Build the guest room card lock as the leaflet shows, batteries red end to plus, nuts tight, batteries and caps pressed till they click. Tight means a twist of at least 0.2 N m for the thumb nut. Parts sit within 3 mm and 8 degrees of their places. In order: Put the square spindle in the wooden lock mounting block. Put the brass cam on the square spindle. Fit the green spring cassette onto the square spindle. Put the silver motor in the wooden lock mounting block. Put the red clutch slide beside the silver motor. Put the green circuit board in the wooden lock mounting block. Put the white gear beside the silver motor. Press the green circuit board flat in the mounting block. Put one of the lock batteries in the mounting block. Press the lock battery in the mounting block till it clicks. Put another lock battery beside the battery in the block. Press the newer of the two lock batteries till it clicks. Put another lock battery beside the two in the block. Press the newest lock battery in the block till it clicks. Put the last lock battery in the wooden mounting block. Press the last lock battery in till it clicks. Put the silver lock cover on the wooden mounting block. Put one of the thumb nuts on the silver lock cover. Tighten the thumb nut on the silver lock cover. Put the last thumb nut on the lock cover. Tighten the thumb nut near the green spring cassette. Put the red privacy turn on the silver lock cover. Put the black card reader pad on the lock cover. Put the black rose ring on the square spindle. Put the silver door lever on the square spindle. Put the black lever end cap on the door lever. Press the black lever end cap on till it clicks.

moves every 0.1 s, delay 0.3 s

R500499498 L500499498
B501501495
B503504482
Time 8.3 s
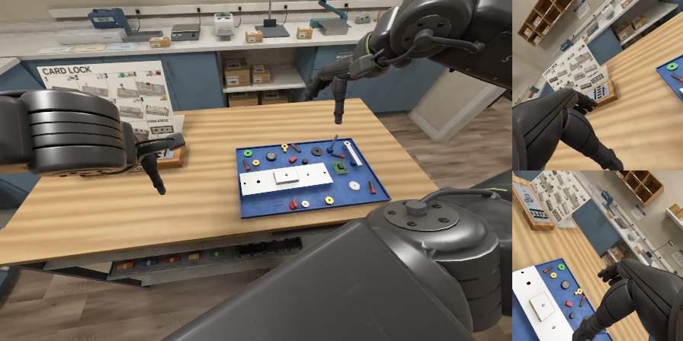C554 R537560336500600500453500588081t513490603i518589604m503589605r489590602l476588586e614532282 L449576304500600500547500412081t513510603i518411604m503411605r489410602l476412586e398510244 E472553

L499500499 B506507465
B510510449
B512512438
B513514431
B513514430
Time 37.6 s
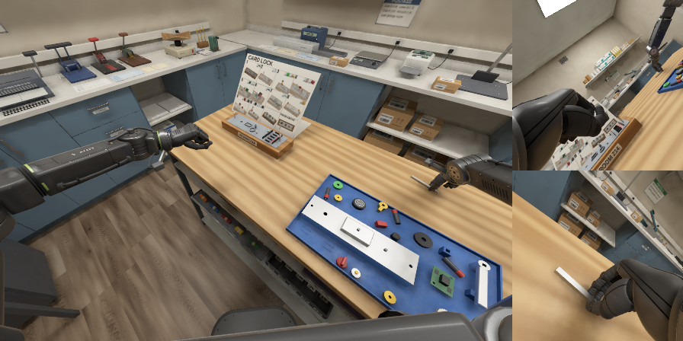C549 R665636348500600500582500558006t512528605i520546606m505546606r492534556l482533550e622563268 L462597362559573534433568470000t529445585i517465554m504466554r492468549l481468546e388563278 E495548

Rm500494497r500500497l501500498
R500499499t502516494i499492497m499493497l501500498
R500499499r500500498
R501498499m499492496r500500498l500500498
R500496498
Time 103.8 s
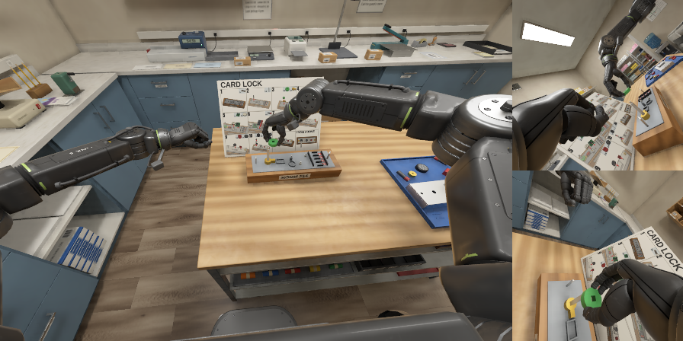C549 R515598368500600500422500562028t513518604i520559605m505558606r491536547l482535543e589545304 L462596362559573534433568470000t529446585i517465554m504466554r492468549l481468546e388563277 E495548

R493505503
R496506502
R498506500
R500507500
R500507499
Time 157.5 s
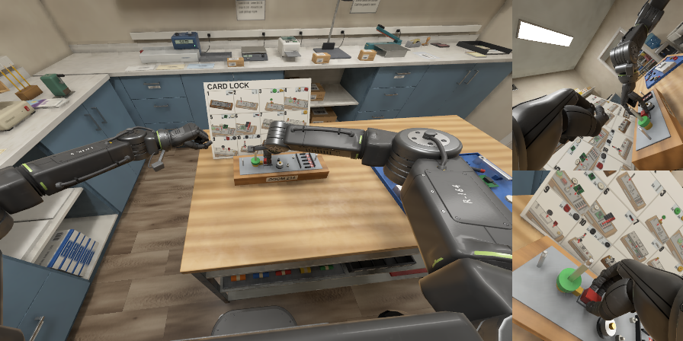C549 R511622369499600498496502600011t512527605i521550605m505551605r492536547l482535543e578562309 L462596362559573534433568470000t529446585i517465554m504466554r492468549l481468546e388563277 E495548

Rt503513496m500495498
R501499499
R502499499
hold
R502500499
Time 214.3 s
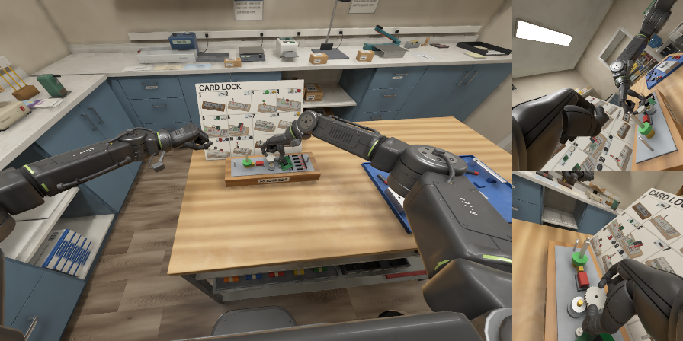C549 R514621370483596480418498558019t514518591i514560592m505538554r492535548l482534544e583570306 L462597362559573534433568470000t529446585i517465554m504466554r492468549l481468546e388564277 E495548

R501501499
R501501499
R501501499
hold
hold
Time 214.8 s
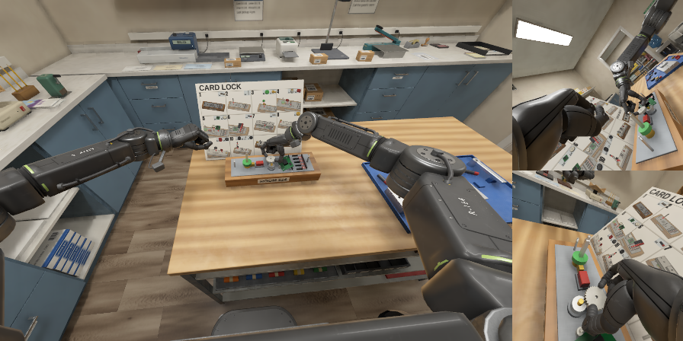C549 R514622370483596480418498558019t514518591i514560592m505538554r492535548l482534544e583570306 L462597362559573534433568470000t529446585i517465554m504466554r492468549l481468546e388564277 E495548

hold
R501501499
hold
R501501500
hold
hold
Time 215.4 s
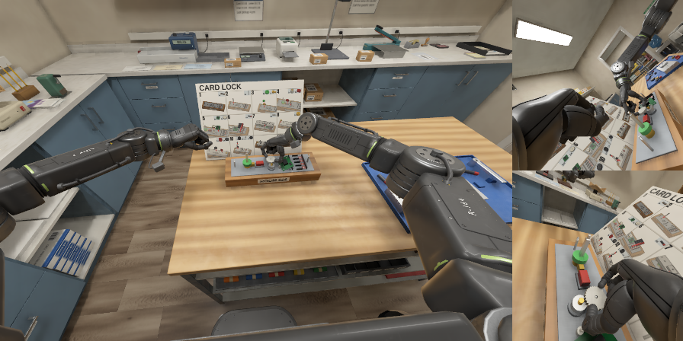C549 R514623370483596480418498558019t514518591i514560592m505538554r492535548l482534544e583570306 L462597362559573534433568470000t529446585i517465554m504466554r492468549l481468546e388564277 E495548

R501500499
Rt498502499i501494497
hold
Rt499501500i501497499
Rt500500499i500500501
Rt500499500i500501501
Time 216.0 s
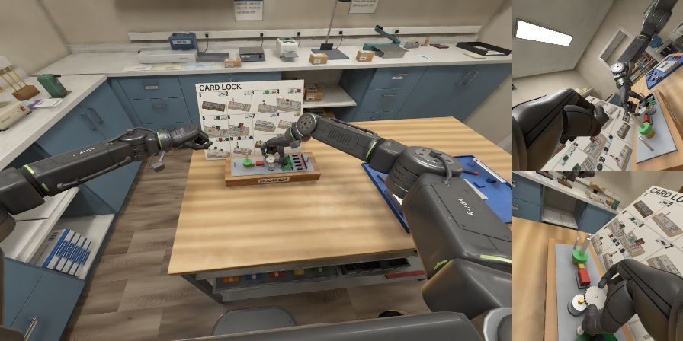C549 R514623370483596480418498558019t514517591i514560592m505538554r492535548l482534544e583571306 L462597362559573534433568470000t529446585i517465554m504466554r492468549l481468546e388564277 E495548

Rt500498500i499502500
Rt500497500i499503499
Rt500497500i500504500
Rt497494500i499508499m500499503r500499502l500499502
Rm500499506r500498503l500499503
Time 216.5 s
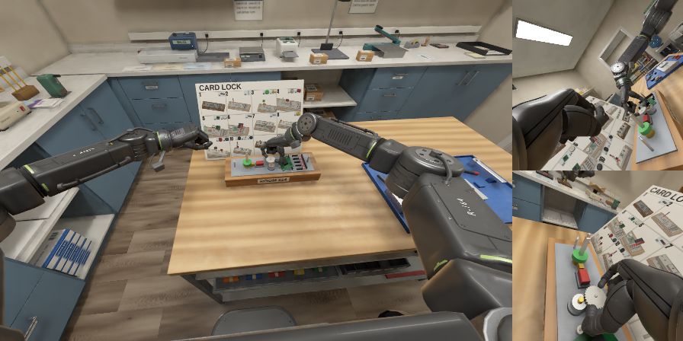C549 R514623370483596480418498558020t514516591i514560592m505538554r492535548l482534544e583571306 L462597362559573534433568470000t529446585i517465554m504466554r492468549l481468546e388564277 E495548

Rt499497500i499504500m500499506r500499505
Ri500501500m500500505
Rr500501503l500500501
Rr500500502l500500503
Rl501499502
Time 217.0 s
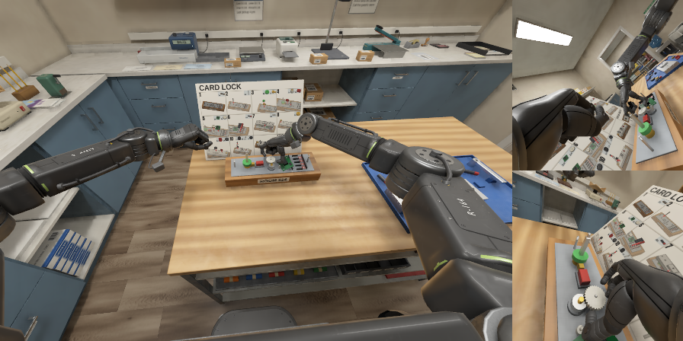C549 R514623370483596480418498558030t512510591i513569591m505536559r492533552l482533547e583571306 L462597362559573534433568470000t529446585i517465554m504466554r492468549l481468546e388564277 E495548

Rl501500502
Rl500500501
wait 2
R500496499
R500492498
R500488498
R500487498
R500486498
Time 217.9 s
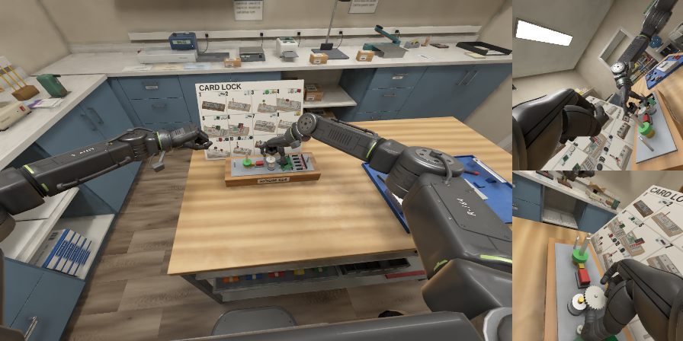C549 R514623370483596480418498558030t513510591i513569591m505537562r492533555l482533550e583571306 L462597362559573534433568470000t529446585i517465554m504466554r492468549l481468546e388564277 E495548

R501486498500501500500e500490503
R504487498501506497500
R508489497503511495500
R510489497505515493500
R511490496505517493500
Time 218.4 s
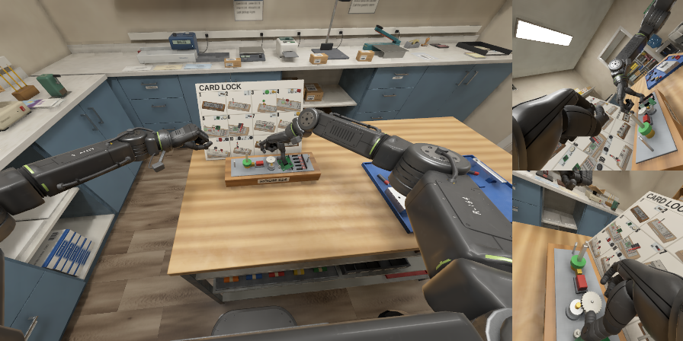C549 R514618370483596480419497558030t513510591i513569591m505537562r492533555l482533550e584568306 L462597362559573534433568470000t529446585i517465554m504466554r492468549l481468546e388564277 E495548

R512490497505518493500
R512490498505518493500
R511490498505518492500
R511490498505518492500
R510491498505516493500
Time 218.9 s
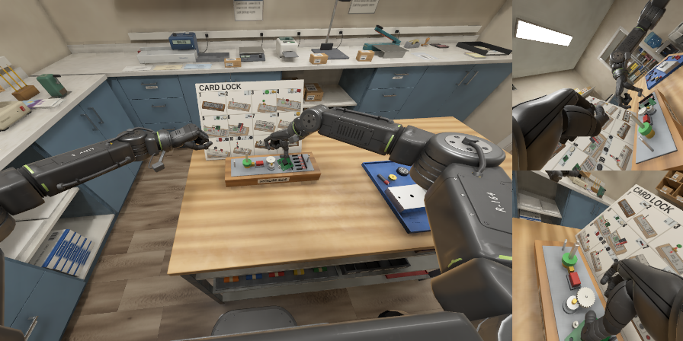C549 R518614369488599488431500573030t513510591i513569591m505537562r492533555l482533550e590560304 L462597362559573534433568470000t529446585i517465554m504466554r492468549l481468546e388564277 E495548

R509491498505514494500
R507493498504511496500
R505495499503508496500
R503497499501505497500
R501498499501503498500
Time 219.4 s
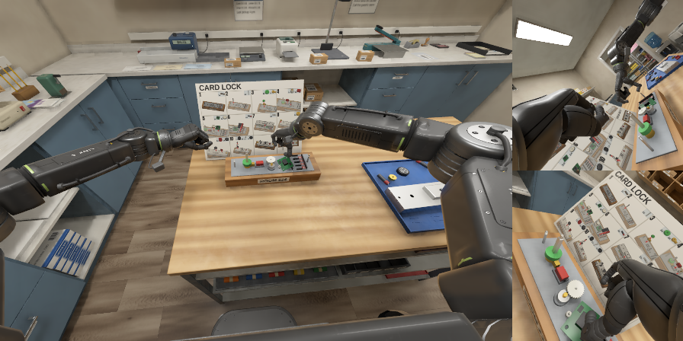C549 R522611369496600497450501587030t513510591i513569591m505537562r492533555l482533550e593554302 L462597362559573534433568470000t529446585i517465554m504466554r492468549l481468546e388564277 E495548

hold
hold
hold
hold
Rt500500501i500501502m500500501
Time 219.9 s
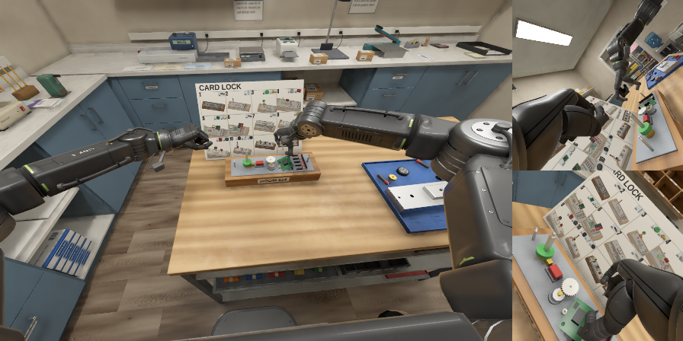C549 R524609369500600500458500591030t513510591i513569591m505537562r492533555l482533550e593553302 L462597362559573534433568470000t529446585i517465554m504466554r492468549l481468546e388564277 E495548

Rt501497506i500505508m500501510
Rt503490511i502513512m499512529
Rt501484511i504515510m499531539
Rt500485506i506512504m500548531
Rt500490502i505506501m501536515
Rt499496500m501523502
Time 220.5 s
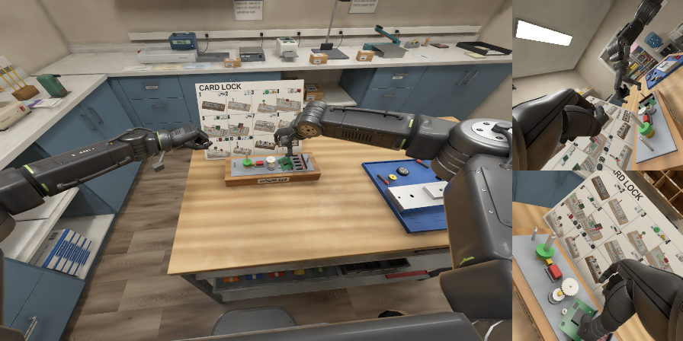C549 R524609369500600500458500591044t515503600i514579602m504541583r492533555l482533550e593553302 L462597362559573534433568470000t529446585i517465554m504466554r492468549l481468546e388564277 E495548

Rt499497500i501501500m501511499
hold
hold
hold
R501502497502502497500t500507501i500492501m500494500
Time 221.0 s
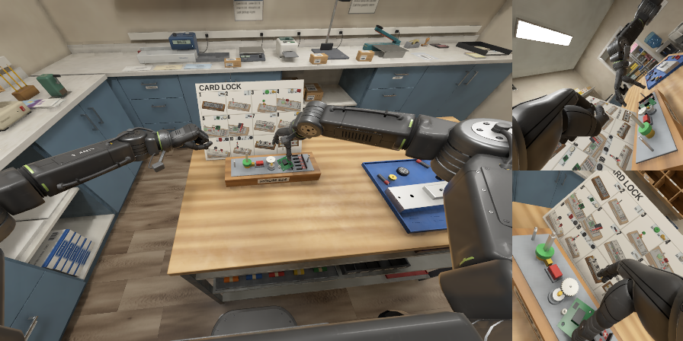C549 R524609369500600500458500591081t513490604i519589604m505587605r492533555l482533550e593553302 L462597362559573534433568470000t529446585i517465554m504466554r492468549l481468546e388564277 E495548

R501505495505503493500t500512501i500486501m500488500
R501507494507504490500t500513501i500486500m500487500e493497504
R501507493508504489500i500489500m500488500
R501507493509504489500t500506500i500488500m500488500
R502507492509504489500t500502499i501488500m500488500
R502508493508504489500t499503498i500495500m500489500
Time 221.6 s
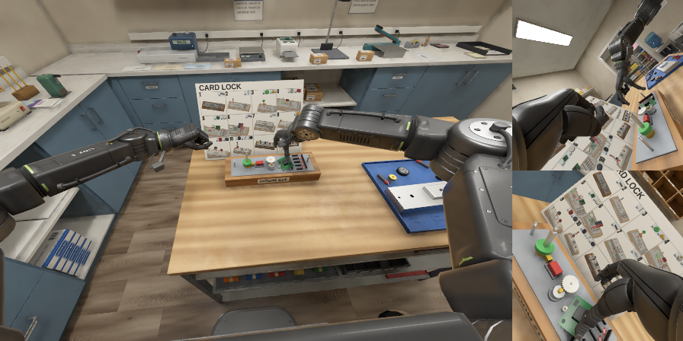C549 R524611369505600504460499592067t513498604i519576605m505579605r492533555l482533550e592553303 L462597362559573534433568470000t529446585i517465554m504466554r492468549l481468546e388564277 E495548

R503507494508504490500t499508499i500496500m500495500
R502507496505503492500t500511500m500496500
R502506497t500501500m500499500
R502506499t500504500i500496500m500496500r500500499l500500499
R502505500t500503500i500499500m500499500r500500501l501500500
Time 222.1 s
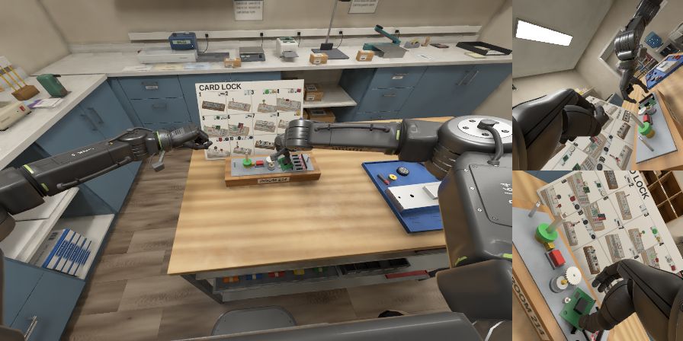C549 R525614367521597514465494593043t512508604i520563605m505563605r492533555l482533550e590553304 L462597362559573534433568470000t529446585i517465554m504466554r492468549l481468546e388563277 E495548

R502505500t500505500
R502505500m500500499r500500501
R502504499t500502500i500501500m500501500
hold
Rt500501500
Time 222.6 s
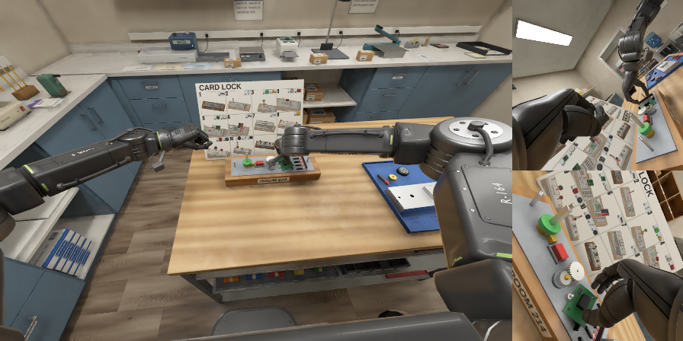C549 R526616367525595516466493594033t513515604i520560605m505560605r492533555l482533550e589554305 L462597362559573534433568470000t529446585i517465554m504466554r492468549l481468546e388563277 E495548

hold
hold
R501501499
R501503499
R502505500501500500500
R502505501
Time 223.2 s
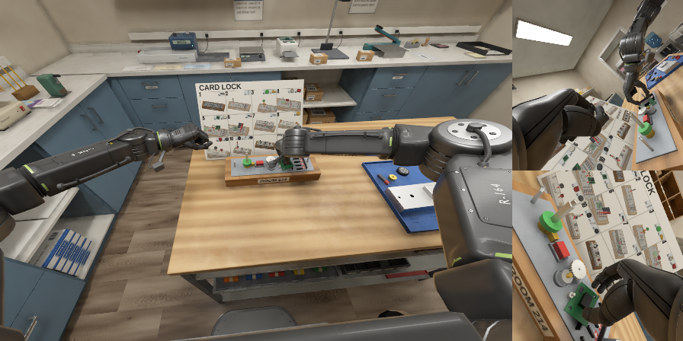C549 R526617367525595516466493594031t513517605i520561605m505561605r492533556l483533550e589555305 L462597362559573534433568470000t529446585i517465554m504466554r492468549l481468546e388563277 E495548

R502505501
R502504501
R501504500
R501504500
R501505500
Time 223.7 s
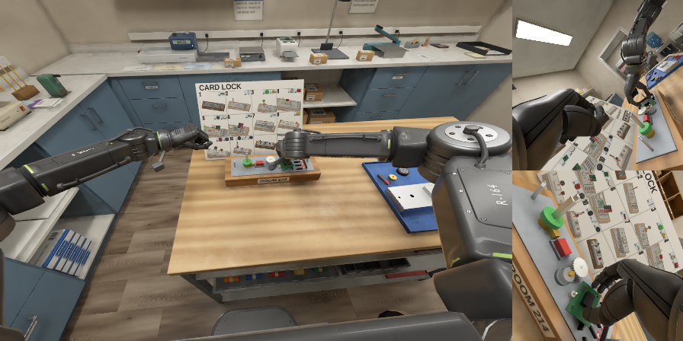C549 R527619367525595517466492594031t513517605i520561605m505561605r492533556l483533550e589556305 L462597362559573534433568470000t529446585i517465554m504466554r492468549l481468546e388563277 E495548

R501504500
R501503499
R501501499
hold
hold
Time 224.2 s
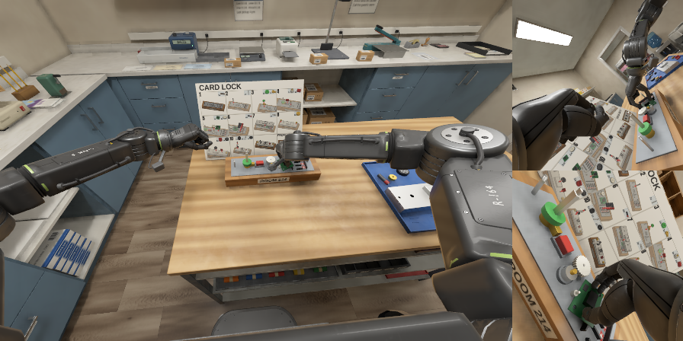C549 R527621368525595517466493594031t513517605i520561605m505561605r492533556l483533550e589557305 L462597362559573534433568470000t529446585i517465554m504466554r492468549l481468546e388563277 E495548

Rt500503500i500497500m500498500
Rt500505500i500495500m500495500
Rt500505500i500495500
Rt500505500i500495500m500495500
Rt500505500i500495500m500495500
Rt500502500i500495500m500495500
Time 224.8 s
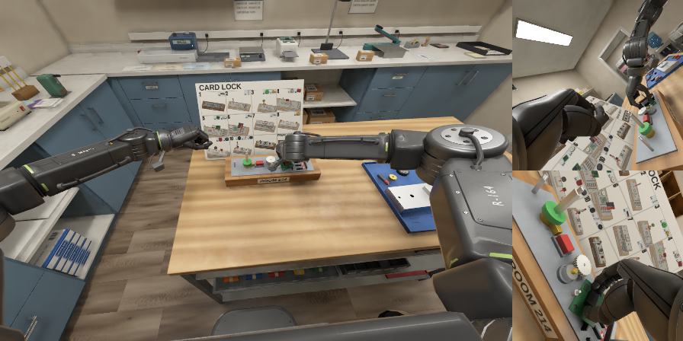C549 R527622368525595517466492594025t513521605i520557605m505558605r492533556l483533550e589557305 L462597362559573534433568470000t529446585i517465554m504466554r492468549l481468546e388563277 E495548

Rt500503499i500498499m500499499
Rt500508498i499497499m500498499r500501498l500500499
Rt501513496i499496498m500497498r500500497l500500498
Rt501511497
Rt501511497i500494498m500495498r500500498l500500498
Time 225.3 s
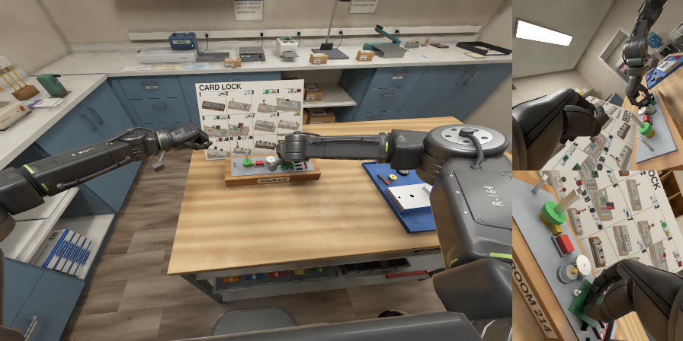C549 R527622368525595517466492594019t513522605i520554605m505554605r492533556l483533550e589557305 L462597362559573534433568470000t529446585i517465554m504466554r492468549l481468546e388563277 E495548

Rm500494498r500500498l500500498
Rr500500498
Rr500500498l500500498
hold
R500498499r500500498l500501498
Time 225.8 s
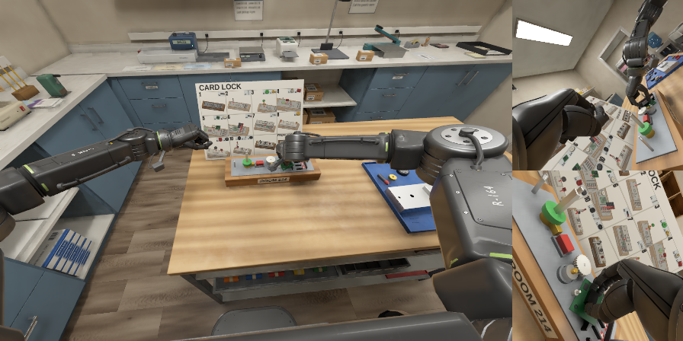C549 R527622368525595517466492594018t513524604i521554605m506555605r492534552l482533547e589557305 L462597362559573534433568470000t529446585i517465554m504466554r492468549l481468546e388563277 E495548

R501497499
R501495499
R501494499t502510497r499501498l500501499
R501494499e500495500
R500495498e499495501
R500495497
R500494497
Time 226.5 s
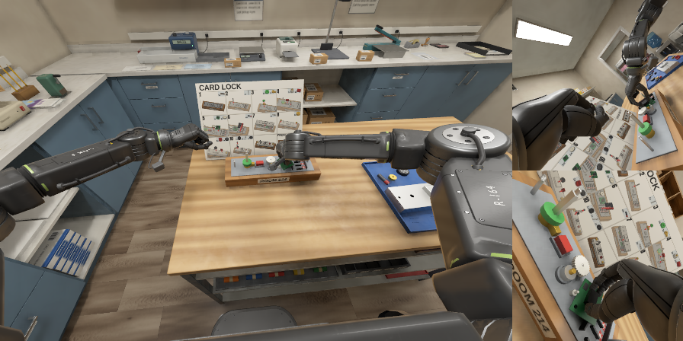C549 R528621368525595517466492594018t513524604i521554605m506555605r492534549l482534544e589557305 L462597362559573534433568470000t529446585i517465554m504466554r492468549l481468546e388563277 E495548

R501491498r500501499l500500499
R502491499
R502492500499501502500
R501494501498504505500
R500497502496506508500
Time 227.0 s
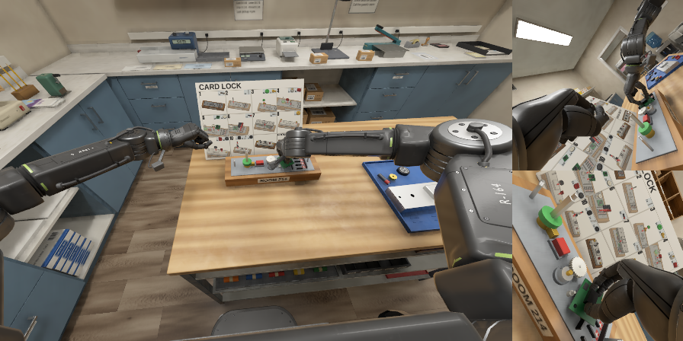C549 R528618367525595517466492594018t514524604i521554605m506554605r491535547l482535543e589554304 L462596362559573534433568470000t529446585i517465554m504466554r492468549l481468546e388563277 E495548

R500499502496508509500
R499499502495509510500
R499499502495509510500
R499499502495509510500
R499500502496509510500
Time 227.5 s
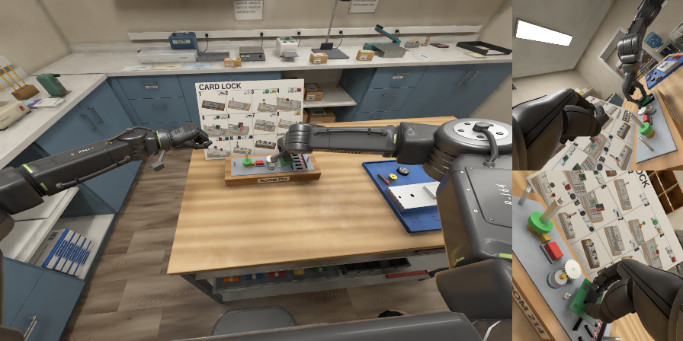C549 R528616368519597512472493596018t514524604i521554605m506554605r491535547l482535543e590554304 L462596362559573534433568470000t529446585i517465554m504466554r492468549l481468546e388563277 E495548

R499500503496508509500
R499500503495509510500
R499500502496507508500
R500502500
R500503499
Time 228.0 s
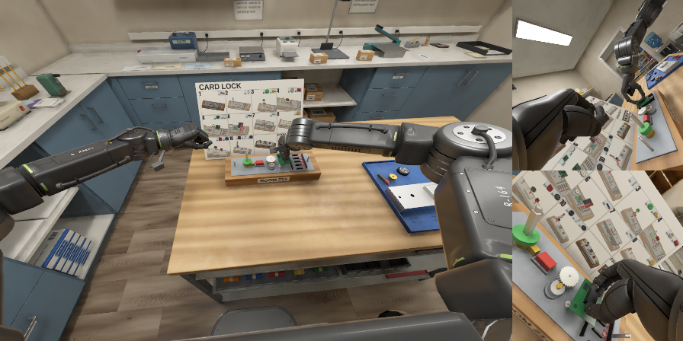C549 R527616369508600505483497599018t514524604i521554605m506554605r491535547l482535543e590556304 L462596362559573534433568470000t529446585i517465554m504466554r492468549l481468546e388563277 E495548

R500504499
R500504499
hold
hold
hold
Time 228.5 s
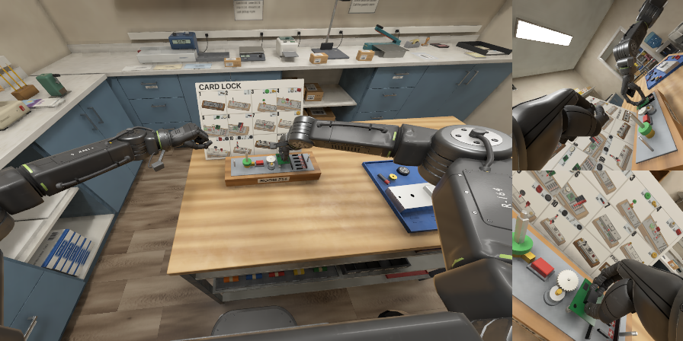C549 R526617370500600500491500600018t514524604i521554605m506554605r491535547l482535543e590557304 L462596362559573534433568470000t529446585i517465554m504466554r492468549l481468546e388563277 E495548

hold
R501500498e498496501
R501501499500501500500e498498501
R501501499501502500500
R501502499
R501501499
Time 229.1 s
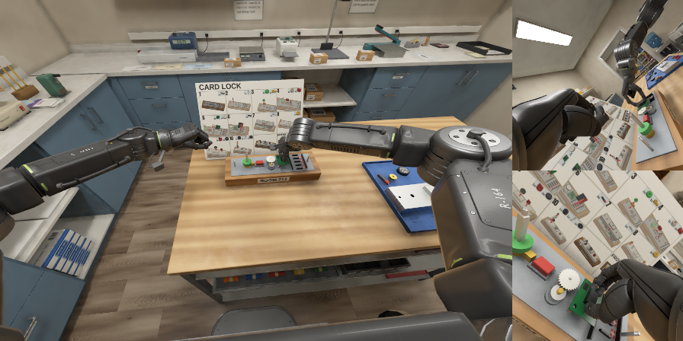C549 R526619370500600500491500600018t514524604i521554605m506554605r491535547l482535543e590558304 L462597362559573534433568470000t529446585i517465554m504466554r492468549l481468546e388564277 E495548

R501501499501501500500
R501501499
R501501499
R501501499
hold
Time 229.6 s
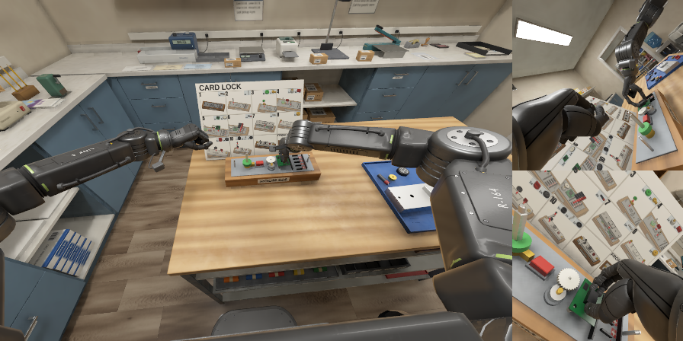C549 R526620370500600502493498600018t514524604i521554605m506554605r491535547l482535543e590558304 L462597362559573534433568470000t529446585i517465554m504466554r492468549l481468546e388564277 E495548

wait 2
R501500498
R501501498
hold
R500501499
R500501499
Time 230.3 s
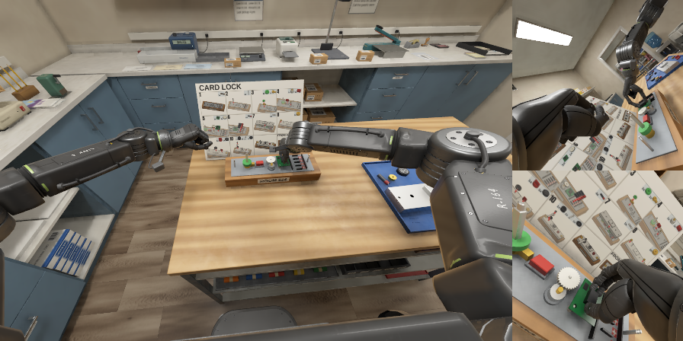C549 R527620370500600502493498600018t514524604i521554605m506554605r491535547l482535543e590558304 L462597362559573534433568470000t529446585i517465554m504466554r492468549l481468546e388564277 E495548

R500502500
hold
R501502499
R501502499
R500502499
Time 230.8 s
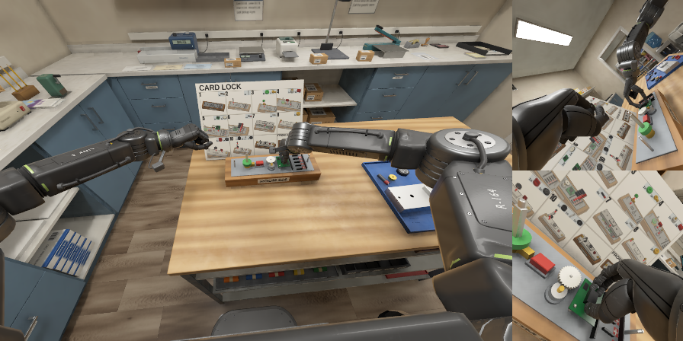C549 R527621370500600502493498600018t514524604i521554605m506554605r491535547l482535543e590559304 L462597362559573534433568470000t529446585i517465554m504466554r492468549l481468546e388564277 E495548

R500501499
hold
hold
Rt500505499i499497499m500497499
Rt500499500i500499500m500499500
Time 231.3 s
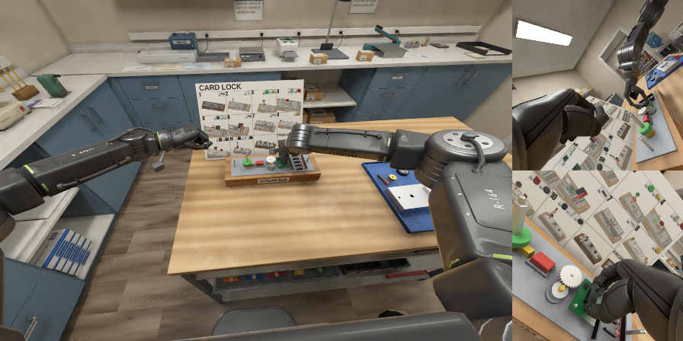C549 R527622370500600502493498600018t514524604i521554605m506554605r491535547l482535543e590559304 L462597362559573534433568470000t529446585i517465554m504466554r492468549l481468546e388564277 E495548

Ri500501500m500501500
Rt500499500i500502500m500502500
Rt500498500i500503500m500503500
Rt500497500i500503500m500503500
hold
Rt500497500i500502500
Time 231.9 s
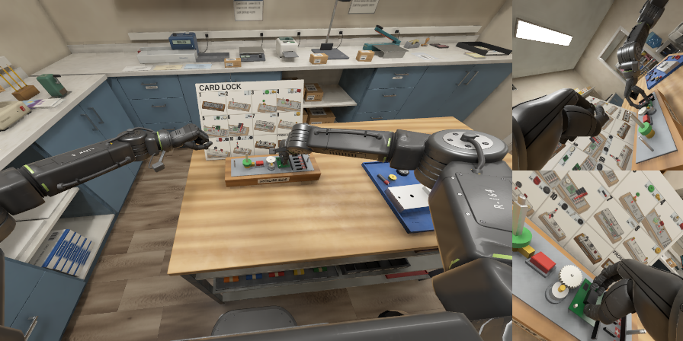C549 R527622370500600502493498600021t514522604i521555605m506556605r491535547l482535543e590559304 L462597362559573534433568470000t529446585i517465554m504466554r492468549l481468546e388564277 E495548

Rm500501500
hold
hold
Rt501499500
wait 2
R501498499
R501496499t500501500
R501494499m500501500
R500493499r500500501l500500501
R501493499t499501500i500501500r500499505l500499503
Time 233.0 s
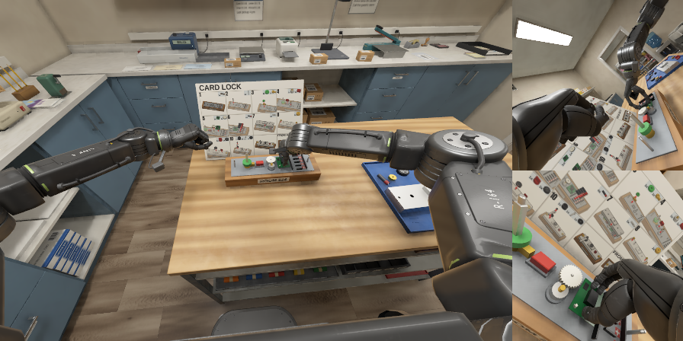C549 R527622370500600502493498600028t514518604i521559605m506558605r491535547l482535543e590560304 L462597362559573534433568470000t529446585i517465554m504466554r492468549l481468546e388564277 E495548

R501492500r500499504l501498505
R501490500t499500500l500499503
R500487499i499500500m499501500r500500502
R500486498l500500501
R500485498r500500502
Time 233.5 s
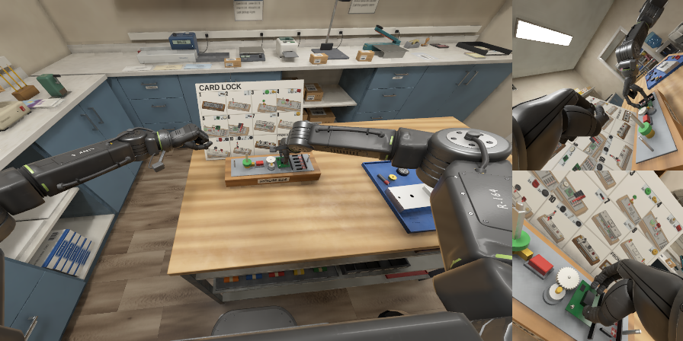C549 R527620370500600502493498600028t514519604i521559605m506559605r492534550l482534546e590558304 L462597362559573534433568470000t529446585i517465554m504466554r492468549l481468546e388564277 E495548

R503482499r500500502l501500501
R505478500l501500501
R506478500r500500502l500500501e503487498
R505480499l500500501
R504484499l500500501
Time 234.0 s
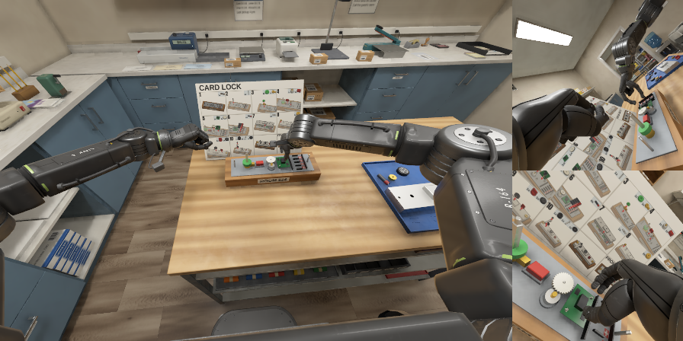C549 R527614370500600502493498600028t513519604i520559605m505560605r492534553l482533548e591556304 L462597362559573534433568470000t529446585i517465554m504466554r492468549l481468546e388564277 E495548

R503488499r500500501l500500501
R502491499
R502494499
hold
hold
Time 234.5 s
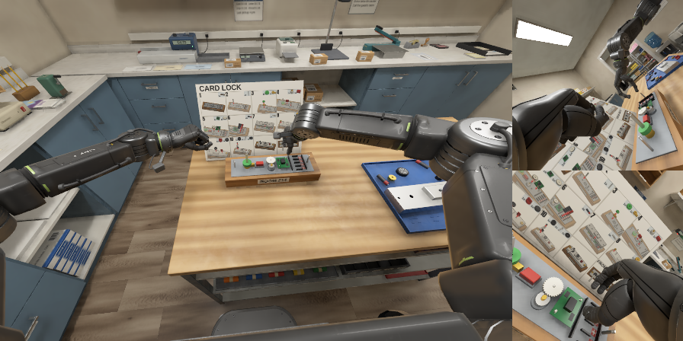C549 R529608370500600502493498600028t513519604i520559605m505560605r492534555l482533549e592553303 L462598362559573534433568470000t529446585i517465554m504466554r492468549l481468546e388564277 E495548

hold
R518500496500508500500t499502500i500498500m500498500
R535501493500515500500i500499500m500499500
R549501491499522500500t500506499i500497499m500497499r500500499l501500499
R554501491499523500500t500503500i500498500m500497500r500499500l501500500
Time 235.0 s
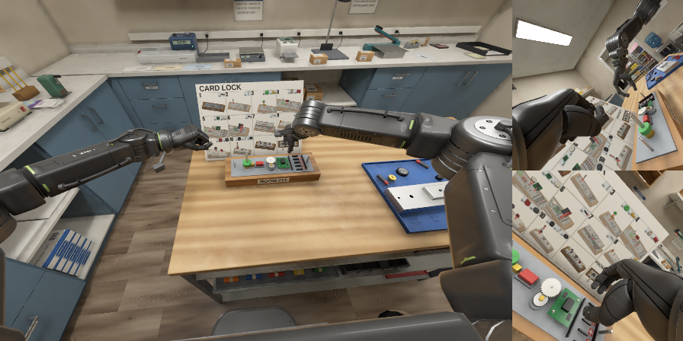C549 R529606370500600502493498600028t513519604i520559605m505560605r492534556l482533550e593552302 L462598362559573534433568470000t529446585i517465554m504466554r492468549l481468546e388564277 E495548

R555500490499524500500t500502500i500499500m500499500r500500499e521498483
R556501489499524500500t500499501m500500501r500500501l500500501e521497482
R556500490499525500500t500501500m500499500e519491482
R555500490499524500500t500506499i500498500m500497499r500500499l500500499e517488483
R555500491499524500500t500501500i500501500m500499500r500500499l500499500e514484484
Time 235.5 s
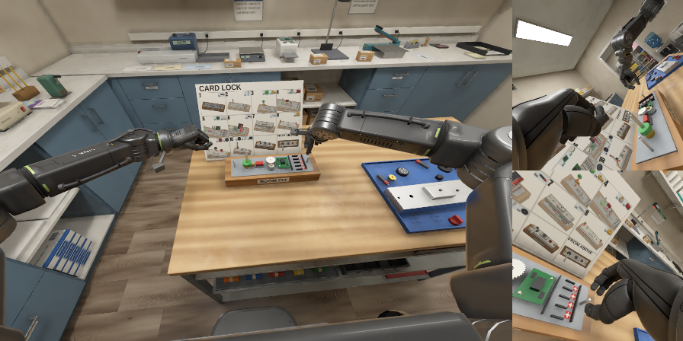C549 R548607367500600501522499597021t513523604i520557605m505557605r492534555l483533549e601553296 L462597362559573534433568470000t529446585i517465554m504466554r492468549l481468546e388564277 E495548

R556502491499524499500t500505499i500498500m500498500l500500499e512485486
R557507492500524499500t500497501i500500501m500501501r500500501l500500501e511491487
R558511492500523499500
R558516492501522498500
R559518492501522498500
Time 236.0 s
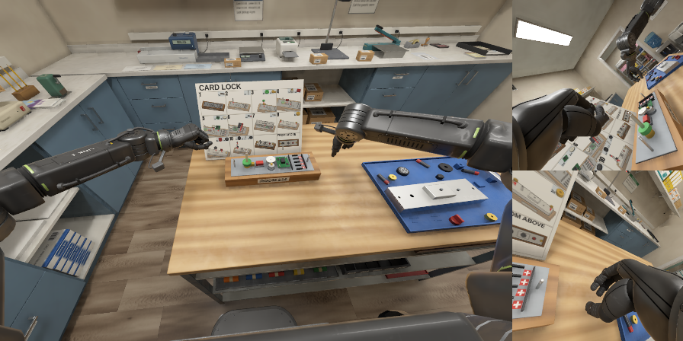C549 R571607364500600500553500584016t513527604i520556605m505555605r492534555l482533549e609548289 L462597362559573534433568470000t529446585i517465554m504466554r492468549l481468546e388564277 E495548

R560520491501522498500
R561521491501522498500
R561522491501522498500e506509492
R561522490501522497500e504507494
R560521490502522498500e503507496
